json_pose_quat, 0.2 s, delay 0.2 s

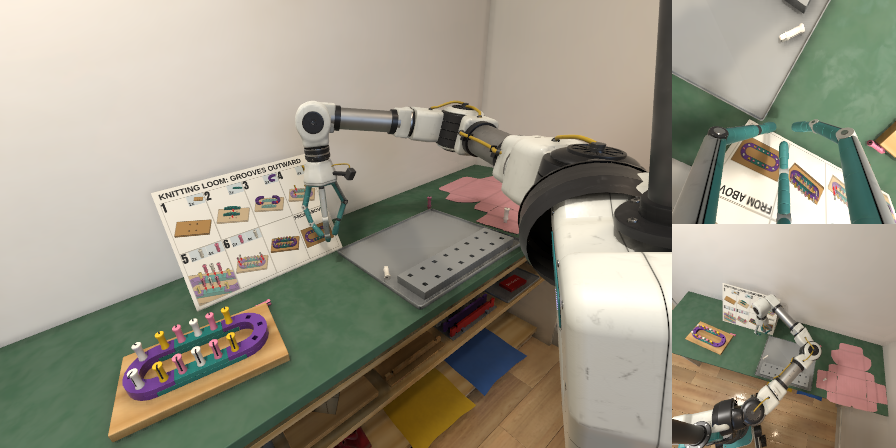R 571 -310 892, 2 0 -100, 45 89 0, 27, tips 0 -20 200, 17 10 200, -17 10 200. Base. Camera 159 288 1271, 48 -76 -44, -87 -49 -11
{"arm": {"position": [0.571, -0.310, 0.892], "rotation": [0.008, 0.233, 0.972, 0.000], "gripper": 0.027, "thumb": [0.000, -0.020, 0.200], "index": [0.017, 0.010, 0.200], "middle": [-0.017, 0.010, 0.200]}, "base": [0.000, 0.000, 0.000]}

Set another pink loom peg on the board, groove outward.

{"arm": {"position": [0.521, -0.435, 0.892], "rotation": [0.005, 0.279, 0.960, -0.004], "index": [0.018, 0.010, 0.200], "middle": [-0.018, 0.010, 0.200]}}
